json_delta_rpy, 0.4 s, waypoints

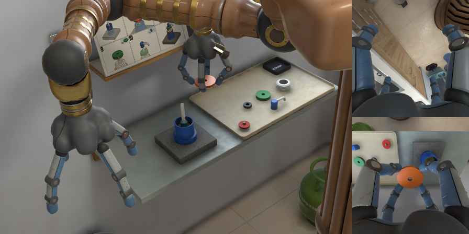R 477 344 232, 0 1 -100, 37 93 1, 67, tips 0 -44 178, 43 0 178, 0 43 178, -44 0 178. L -64 728 401, 0 0 -100, 57 -82 0, 195, tips 0 110 179, 110 0 179, 0 -110 179, -110 0 179. Camera -844 660 1107, 79 -12 -60, -21 -97 -8

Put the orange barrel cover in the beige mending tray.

{"right": {"position": {"x": 48.4, "y": -140.6, "z": -67.1}, "rotation": {"roll": -0.5, "pitch": 0.4, "yaw": 0.0}, "grip": 0.27, "thumb": {"thumb_x": 0.0, "thumb_y": 6.7, "thumb_z": -1.8}, "index": {"index_x": -11.3, "index_y": 0.0, "index_z": -3.5}, "middle": {"middle_x": 0.0, "middle_y": -10.0, "middle_z": -2.9}, "ring": {"ring_x": 10.9, "ring_y": 0.0, "ring_z": -3.8}}, "left": {"position": {"x": -0.7, "y": 0.6, "z": -0.6}}}
